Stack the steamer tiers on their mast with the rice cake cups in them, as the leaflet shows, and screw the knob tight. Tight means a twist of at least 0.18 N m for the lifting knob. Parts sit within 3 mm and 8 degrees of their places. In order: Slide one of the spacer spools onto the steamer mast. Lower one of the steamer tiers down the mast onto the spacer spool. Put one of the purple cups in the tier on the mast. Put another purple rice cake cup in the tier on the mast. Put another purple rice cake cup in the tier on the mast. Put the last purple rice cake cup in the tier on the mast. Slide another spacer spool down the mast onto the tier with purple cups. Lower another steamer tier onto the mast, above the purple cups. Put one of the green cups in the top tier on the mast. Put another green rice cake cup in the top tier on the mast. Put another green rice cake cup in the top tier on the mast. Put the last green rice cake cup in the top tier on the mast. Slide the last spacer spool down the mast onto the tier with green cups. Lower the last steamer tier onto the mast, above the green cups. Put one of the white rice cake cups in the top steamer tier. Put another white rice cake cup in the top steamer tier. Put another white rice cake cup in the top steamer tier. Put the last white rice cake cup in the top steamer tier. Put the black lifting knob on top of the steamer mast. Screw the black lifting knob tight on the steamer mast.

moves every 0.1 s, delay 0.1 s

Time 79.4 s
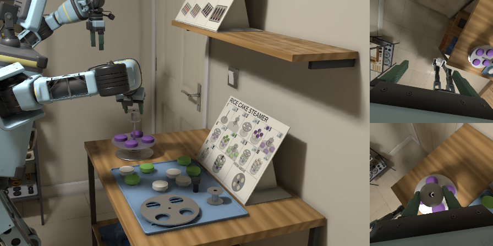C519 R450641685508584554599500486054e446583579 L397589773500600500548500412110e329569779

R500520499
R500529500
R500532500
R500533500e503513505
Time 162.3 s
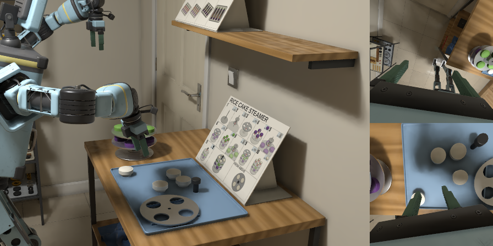C519 R466660617524596515554500416052e427594538 L397589773500600500548500412110e329570779

R514514451497503506500
R514514450497504505500
R513514450496504505500
R513514451496503506500
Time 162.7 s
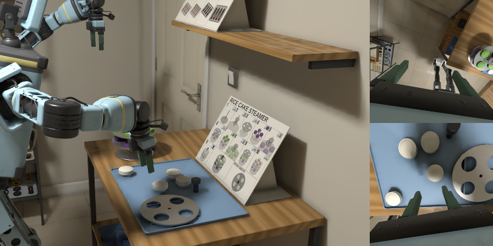C519 R473668593515599509549500413052e416601528 L397589773500600500548500412110e329570779

R514513451497503506500
R514513450497504505500
R514512451497504505500
R512512456497503505500
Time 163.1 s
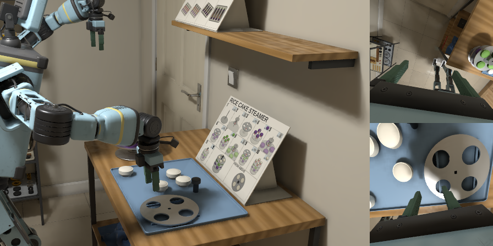C519 R479673571506600503545500410052e413603526 L397589773500600500548500412110e329570779

R510513463497502504500
R507513475498502503500
R504512486
R502507494
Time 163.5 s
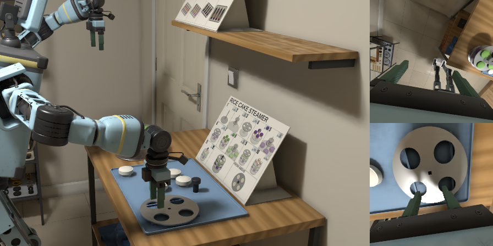C519 R482678558501600501542500409052e414603527 L397589773500600500548500412110e329570779

hold
hold
hold
hold
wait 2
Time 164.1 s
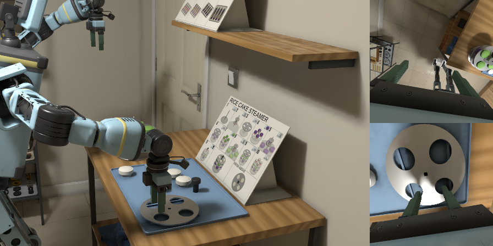C519 R483680556501600500542500409052e414603527 L397589773500600500548500412110e329570779

R500504502500502501500
R500508504500503501500
R500510504500503500500
R499508503500503500500
R499507502
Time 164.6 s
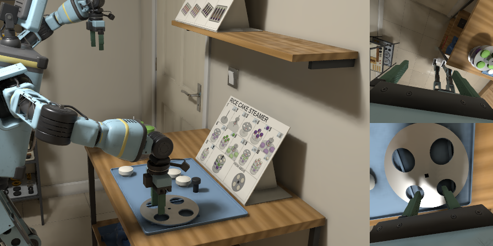C519 R483683558500600500538500407052e416603528 L397590773500600500548500412110e329570779

R500505501
R500503500
hold
hold
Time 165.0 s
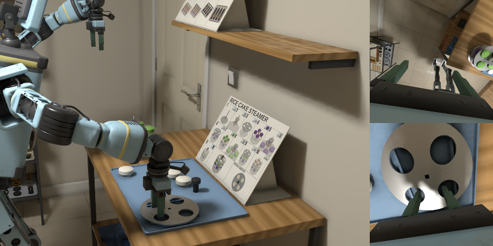C519 R483685558500600500537500407052e417603528 L397589773500600500548500412110e329570779

R500500500500500500478
hold
hold
hold
